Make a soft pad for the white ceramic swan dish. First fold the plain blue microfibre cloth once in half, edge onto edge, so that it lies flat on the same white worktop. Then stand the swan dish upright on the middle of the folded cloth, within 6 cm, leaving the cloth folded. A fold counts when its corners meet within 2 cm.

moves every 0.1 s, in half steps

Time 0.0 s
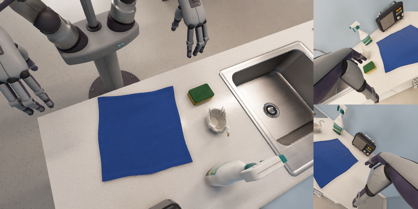C565 R430601306500600499546499411106t516488636i528615637m506616638r482616634 L529612360500600500455500589106t516512636i528385637m505384638r482384634

hold
Lm500501500
Lm500519500r501510502
Lm500542495r504541499
Lm500565476r506569479
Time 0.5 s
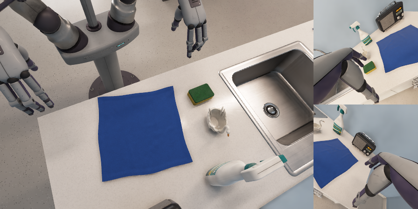C565 R430601306500600499546499411106t516488636i528615637m505616638r482616634 L529612360500600500455500589097t516512636i528385637m506413637r485408636

Li500501500m500561461r505570459
Lr503544463
hold
Lr500505490
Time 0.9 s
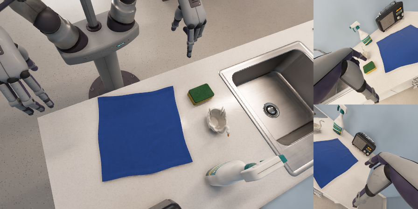C565 R430601306500600499546499411106t516488636i528615637m506616638r482616634 L529612360500600500455500589071t517512636i528386637m505463600r489466597

Lm500501498r500504491
Rm500498500
Rm500480500r501490502
Rm500458495r504459498
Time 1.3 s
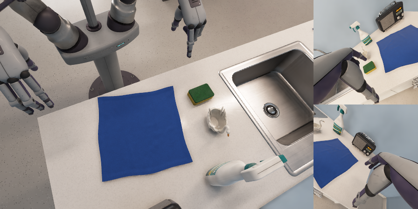C565 R430601306500600499546499411106t516488636i528615637m505605638r483611635 L529612360500600500455500589071t517512636i528386637m505464599r489470589

Rm500435476r506431479
Rm500440461r505430459
Rr503456463
Rr501481473
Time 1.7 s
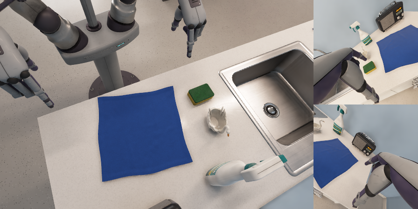C565 R430601306500600499546499411073t517488636i528615637m505538602r489535599 L529612360500600500455500589071t517512636i528386637m506464599r489470589

Rr500494487
Ri500499500m500499498r500497492 Li500501500
R503506503500496500500t500506501i499494501 L500504497500494500500t500494501i499509501
R509514508500490500500t500511501i499488501 L498510493500486500500t500489501i499515501
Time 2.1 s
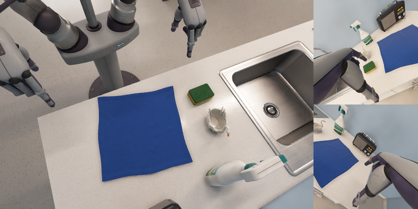C565 R430602306500600499548499412067t517491636i528611638m506537599r489531589 L529613359500600500452500588065t517509636i528391638m506464599r489470589

R516524512500482500500t500512501i499486501 L495518488500476500500t500488501i499514501
R522532517500474500500t500512500i499488500 L493526483500468500500t500488500i499512500
R524538518500470500500t500511500i499490500 L490530481500464500500t500489500i499511500
R525540520501470499500t500512500i499490500 L490530481500462500500t500488500i499510500
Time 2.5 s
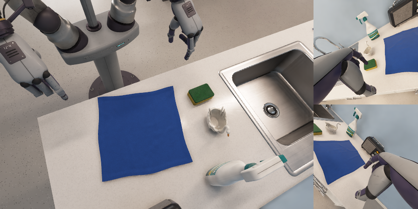C565 R435609310500600499564499423044t517506637i527596639m505537599r489531588 L527619356500600500433500574042t517494637i526407638m505464599r489470589

R525538520501470499500t500512500i499489500 L493528481499462499500t500488500i499511500
R525538520500470500500t500511500i499490500 L493528481499462499500t500489500i499511500
R524538521500472500500t500510500i499489500 L492530482500462500500t500490500i499512500
R525538520501472499500t500509500i499488500 L492530482500462500500t500491500i500506500
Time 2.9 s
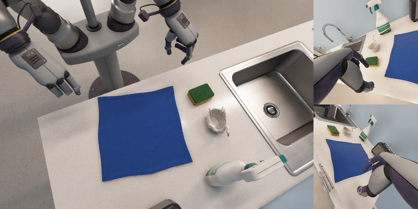C565 R441618314500600499579500439025t517519637i525583639m505537599r489531588 L526625352500600500414500551022t517481637i525421639m506464599r489470589

R525538520501470499500t500509500i500494500 L492528482500464500500t500491500i500506500
R525538520501470499500t500499500 L492530482501464499500t500499500i500506499r500500499
R525538520501470499500t500506499i499489498m500499498r500500498 L492532482501462499500t501490498i499516496m500501496r500501496
R524538518500470500500t500501500i500497500m500499500r500500499 L492530482500462500500t500497500i500501500m500499500r500499500
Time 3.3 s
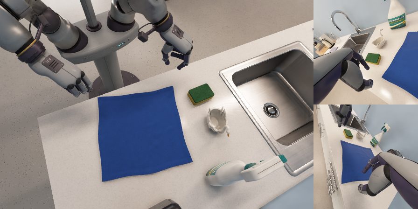C565 R446626318500600500591500459014t517524637i524573638m505536598r489531588 L524631348500600500403500525009t517473636i524432636m506464597r489470586

R524540518500470500500t500504499i499495499 L493530483500462500500t500493499i500504499m500500499r500500499
R522540520501470499500t501512498i500491497m500499497r500499497 L493532483500464500500t500501501i501492502m500499502r500499502
R521540519503472500500t500502500i500502500m500501500r500500501 L495532485500464500500m500500501
R522542517501472501500m500501501 L493532486500462500500t500502501
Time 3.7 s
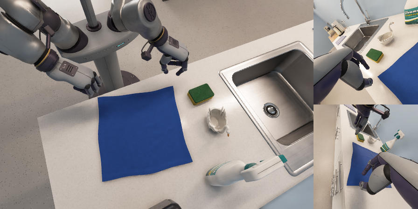C565 R451635323500600500598500480005t517531636i524569637m505536597r489530586 L523638345500600499400500497011t517472637i524426638m506463598r489469588

R522546517500474500500 L493536486501468501500
R519548517500480500500 L495538488500476500500
R516546515500488500500 L496536489500486500500
R516546512 L497534492
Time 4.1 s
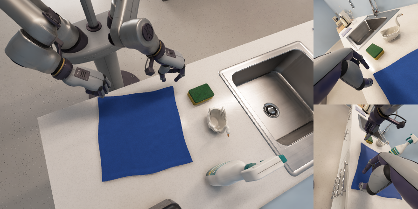C565 R455645326500600500600500493011t517528637i525574638m506536599r489531588 L521646342500600500402500481012t517473637i525425638m505463598r489469588

R510532509 L497524495
R506514505 L500512497500500500500
hold
R500500500 L500498500
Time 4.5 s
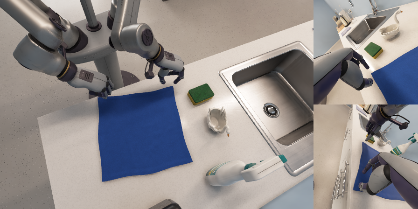C565 R457648327500600500600500493011t517528637i525574638m506536599r489531588 L521649342500600500402500481012t517473637i525425638m506463598r489469588

hold
hold
R499518499 L496518502
R497536497 L493536505501500499500
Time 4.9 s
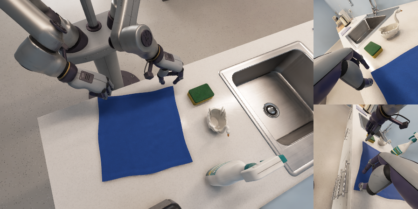C565 R456651326500600500600500493011t517528637i525574638m505536599r489531588 L521651342500600500402500481012t517473637i525425638m506463598r489469588

R496542496 L495544503
R496538499501500499500 L496538502
R499530499 L497530500
R500518500 L499520501
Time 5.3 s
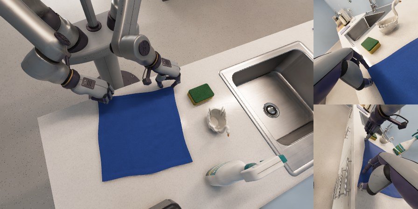C565 R456658326501600500600499493011t517528637i525574638m505536599r489531588 L520658342500600500402500481012t517473637i525425638m506463598r489469588

R500510500
hold
L500500500
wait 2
R500502500i500501500 L500502500
R500504500 L500506500
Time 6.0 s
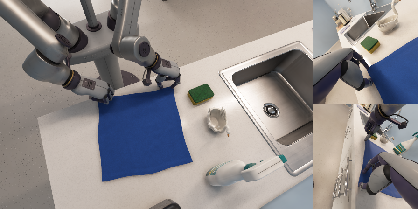C565 R456659326501600500600499493011t517528637i525575638m506536599r489531588 L520659342500600500402500481012t517473637i525425638m505463598r489469588

R500506500 L500506500
R500506500t500499500 L500506500
L500506500
R500506500 L500506500
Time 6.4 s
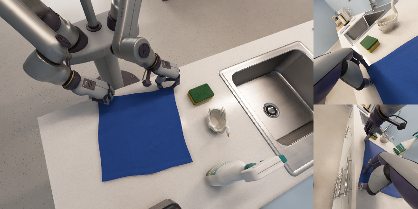C565 R456660326501600500600499493012t517528636i525575638m506536599r489531588 L520661343500600500402500481012t517473637i525425638m506463598r489469588

Ri500501501 L500504500
Rt500499501
Lt499500499
hold
Ri500502500
L500504500
R499506501 L500506500
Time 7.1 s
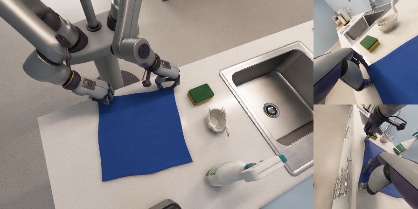C565 R456660326501600500600499493011t517528637i525575638m506536599r489531588 L520661343501600500402501481012t516473636i525425638m505463598r489469588

Li500499500
Rt499498500 Lt500500501
hold
R500504500
Rt500497500 Lt501500500
hold
Rt500502500i500498500 Lt501496500i500501501
R503506500t500504500i500496500 L497506500t500494500i500504500
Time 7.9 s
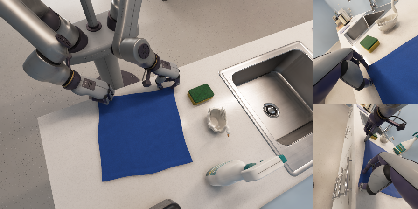C565 R456660326501600500600499493012t516528637i525574638m505536599r489531588 L520661343501600500402501481010t517471637i525426638m506463598r489469588

R506506500i500496500 L496506499
R507506501t500505500i499495500 L493506499t500494500i500506500
R507506501t500505500i499495500 L491506498t500495500i500505500
R506504500i499495500 L491506498t500495500i500505500
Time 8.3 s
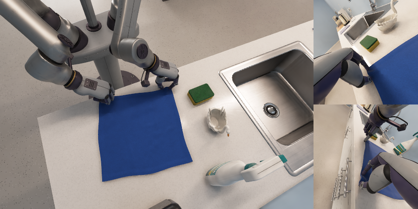C565 R457660326501600500600499493004t516533637i524569638m506536599r489531588 L519661342501600500402501481001t517465637i524431638m505463598r489469588

R507506498t500505500i499495500 L491506498t500495500i500506500
R508506499t500504500i499495500 L490506499t500494500i500506500
R508506499t500505500i499495500 L490506499t500494500i500506500
R506506500t500505500i499495500 L491506498t499493499i499506499
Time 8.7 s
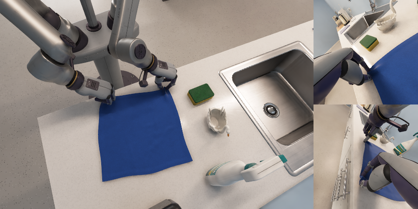C565 R459660326501600500600499493000t516536637i523562638m506537599r489531588 L517661342501600500402501481000t517461638i523437638m506463599r489469588

R506504500t500505500i499495500 L493506499t499493499i499506500
R506506500t500507500i499495500 L493506499t499493499i500506500
R506506500t500507499i499495500 Lt499493499i500501500
Rt500509499i499495499 Lt499492499i500500499
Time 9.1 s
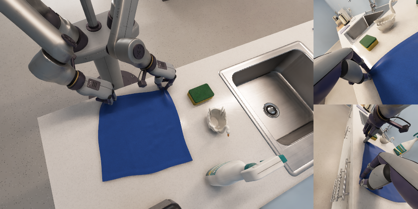C565 R460659326500600500600500493000t516537638i523557639m506537600r489531588 L516661342501600500402501481000t518459638i523439639m506463599r489469588

Rt500510499i499494499 L497506500t499491499
Rt500511497i499493498m500499499 Lt499491498
Rt502522492i499481492m500498495r500499496 Lt500486495i499514495m500502497r500501498
Rt503534486i497470484r500498495 Lt501475489i498525489m500502495r500502495
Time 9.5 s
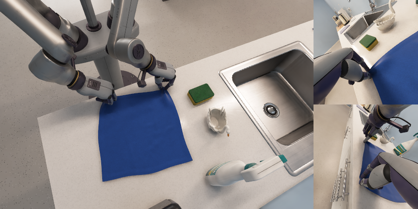C565 R460659326500600500600500493000t517538638i523555638m506538599r489530586 L516661342501600500402501481000t518456638i523439638m505463599r489470587

Rt504537484i498468482m500498495 Lt502468484i497533483
Rm500498495r500499495 Lm500502495r500501495
R498496509m500498495r500499495 L498496509m500502495r500501495
R497484519m500498495r500499495 L497484519m500502495r500501495
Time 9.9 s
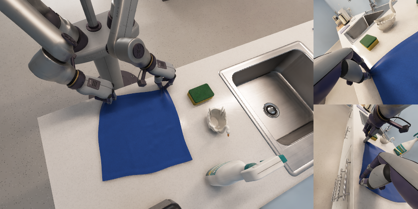C565 R459659327500600500600500493000t517539638i523555638m505537596r489528580 L516660343500600500402500481000t518456638i523441638m506463596r489471581

R494468537m500498495r500499495 L492466539m500502495r500501495
R492456554499500501500m500498495r500499495 L489456555m500502495r500501495
R490458563m500498495r500499495 L487456563m500502495r500501495
R490470560m500498495r500500495 L488470559m500502495r500500495
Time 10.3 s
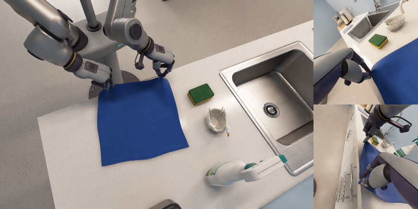C565 R458650339500600499600500493000t517539638i523555638m505537594r489527574 L513652355500600500402500481000t518456638i523441638m505464594r489473575

R491480553m500498495 L489480552501500501500m500502495r500500496
R493484542m500498495r500501497 L491484540m500502495r500500497
R497490524m500498495 L494490524m500502495r500500498
Rm500498495 Lm500502495
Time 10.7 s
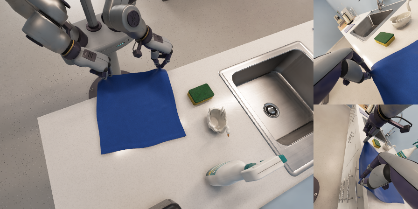C565 R456648346500600499600500493000t517539638i523555638m506536592r489528571 L512649362500600500402500481000t518456638i523441638m506465592r489473571

Rm500498495 Lm500502495
Rm500498495 Lm500502495
Rm500498495 Lm500501495
R500498497m500499495 L500498497m500501495
R502486486m500499495 L503486484500504500500m500501495
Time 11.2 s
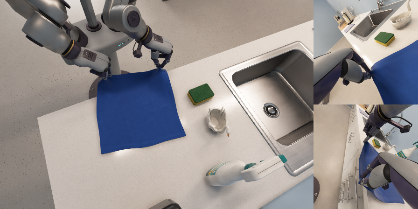C565 R456647346500600500600500493000t517539638i523555638m506534589r489528571 L512648361500600501402500482000t518456638i523441638m505466588r489472571

R505470470m500499495 L505472470499508499500m500501495
R509460454m500499495 L507462453500518497500m500501495
R509458444m500499495 L508458443498528496500m500501495
R512462436m500499495 L510462434497534495500m500501495
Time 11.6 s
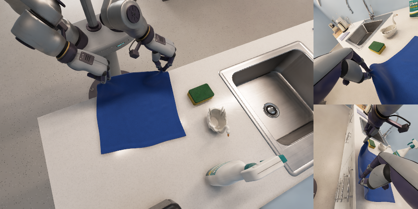C565 R458639335500600500600500493000t517539638i523555638m506534585r489528571 L514640351502600500400502497000t518456638i523441638m505467585r489472571

R513466431m500499495 L510468431497534495500m500501495
R514480427m500499495 L511480427498534493500m500501495
R514490427 L512490426498534493500m500501495
R515502425m500499496 L511500424497534495500
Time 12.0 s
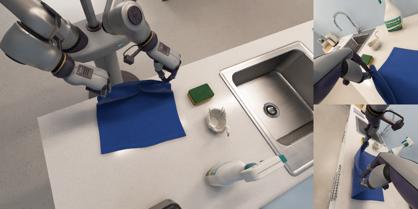C565 R461635319500600500600500493000t517539638i523555638m505533582r489528571 L516636334506600498403506523000t518456638i523441638m505467582r489472571

R514510427 L510508426497534495500
R514516427 L512516426497534495500
R514522430 L514522427497534495500
R514530430 L513528428497534495500
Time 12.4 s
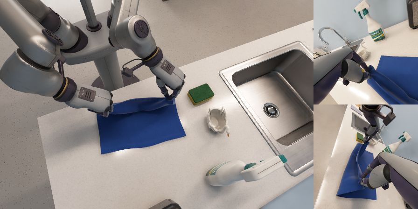C565 R464639303500600500600501493000t516539638i523555638m505533581r489528571 L519640318509599495412511547000t519456638i523441638m505468582r489472571

R514534430 L514532430497534495500
R514540433 L513538431496528496500
R514548435501502499500 L516548431497522497500
R512554447 L512554441499514499500
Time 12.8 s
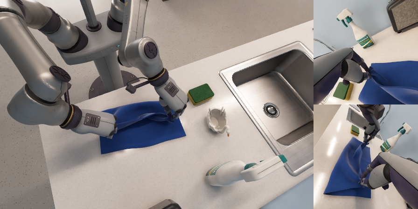C565 R467648289500600501600500492000t516539638i523555638m506533581r489528571 L522649303511599492423513563000t519456638i523441638m506468582r489472571

R509552457 L510554455
R507542474 L507544471
R503530487 L503532484
R502516494 L501516493
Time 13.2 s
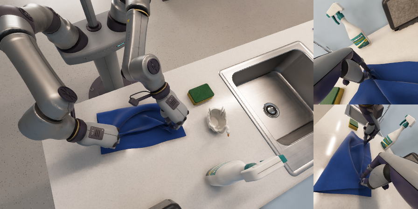C565 R468656284500600501600500492000t516539638i523555638m505533581r489528571 L523657298510599492424513563000t519456638i523441638m506468582r489472571

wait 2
L500500500
hold
Rt503525490i499480490m500500501r500500503 Lt500479490i498520490m500500501r500500503
Rt501502497i501505499m500502506r500501510 Lt498504498i500497498m500499508r500499510
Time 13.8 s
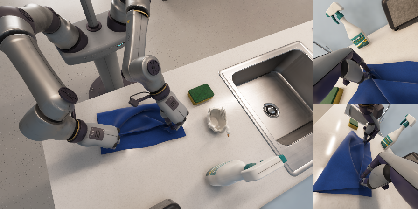C565 R468657284500600501600500492000t516539638i523555638m506533582r489528572 L523658298511599491424514563000t519457637i523441638m506468583r489472572

Rt500484499i502524500m500501509r500501513 Lt498518500i502480500m500497513r500497513
Rt500481500i502525501m500503515r500501513 Lt498521500i502476500m500498508r500497512
Rt500478500i503526499r500502509 Lt498523500i502478501r500498509
Rt500490500i501510500m500502508 Lt500511499i501492500m500498506
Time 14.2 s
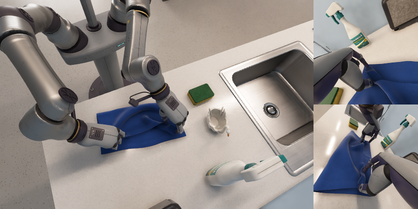C565 R468657284500600501600500492022t516520637i525582638m505536596r489530587 L523658298511599491424514563021t516478637i525417638m506466592r489470586

Rt500497499 Lt500504500
Rt500501500i500498501
hold
Ri500499500
R500498500 L500498500
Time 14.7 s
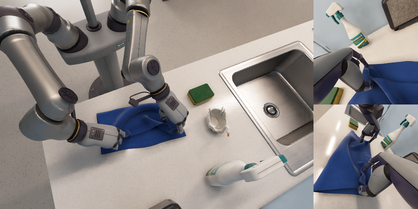C565 R468657284500600501600500492023t517520637i525582639m506536598r489530588 L523658298511599491424514563023t516480637i525417638m505464598r489470588

R500496500 L500496500
R500490500 L500490500
R499484501 L500484500
R496470504 L498470506
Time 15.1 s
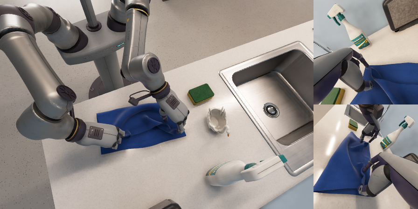C565 R468654284500600501600500492023t517520637i525582638m506536598r489531588 L523655298511599491424514563023t516480637i525417638m505464598r489470588

R495456509 L496456510
R495448512 L497448513
R494448510 L497450513
R493458507 L496456510
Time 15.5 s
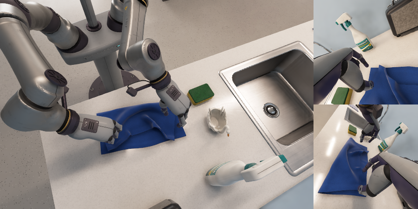C565 R467643286500600500600500492023t517520637i525582638m506536598r489531588 L522644301511599491424514563023t516480637i525417638m505464598r489470588

R495470506 L496470507
R499484504 L499484504
hold
hold
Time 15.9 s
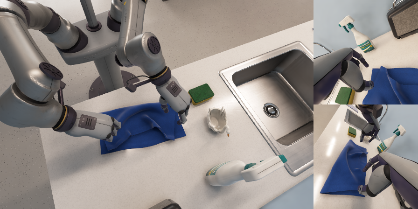C565 R467640287500600501600500492023t517520637i525582638m506536598r489531588 L522641301511599491424514563023t516480637i525417638m506464598r489470588

hold
R501510493t500502500i500497500 L501510490500508500500t500496500i500501501
R502522486t500505500i499494500 L503522479500518500500t500493500i500504501
R503534479t500505500 L504532469500526500500i500504500
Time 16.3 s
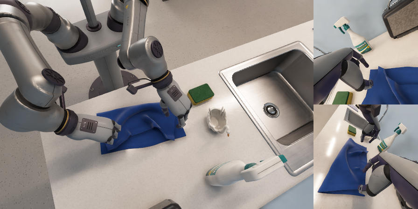C565 R467643285500600501600500492018t517523637i525578638m505536598r489531588 L522644298510599491430514570017t517476637i525420639m506464598r489470588

R504536474t500505500i500494500 L505534464499530499500t500494500i499507500
R504542474t500505500i500494500 L506540460500532500500t500495500i499507500
R503542476t500505500i500494500 L506542463499532501500t500495500
R503542479t500505500i500494500 L504544469499522501500t500495500i500506500
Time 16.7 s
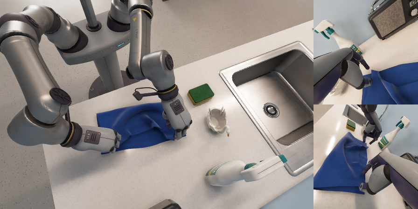C565 R468652280500600501600500492009t517528637i524571638m505536598r489531588 L523653290507599488448514584008t517469637i524427639m506464598r489470588

R503540484t500505500i500494500 L503542476500510500500t500495500i500507500
R502534489t500505500i500494500 L500538484500504500500t500495500i500507500
R501524496t500505500i500494500 L504526493t500495500i500507500
R501512499t500505500i500494500 L501512496t500495500i500507500
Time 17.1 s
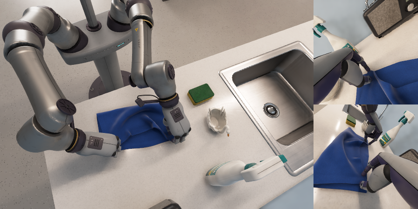C565 R468659278500600501600500492000t517534637i524564639m506536598r489531588 L524660287507599488450514585000t517464637i524435639m505464598r489470588

Rt499505500i499494500 Lt499494499i499507499
Rt499506500i499493500 L500506500t499494499i499507499
Rt499506500i499493499 Lt499494499i499506499
Rt500507499i499492498 L500504500
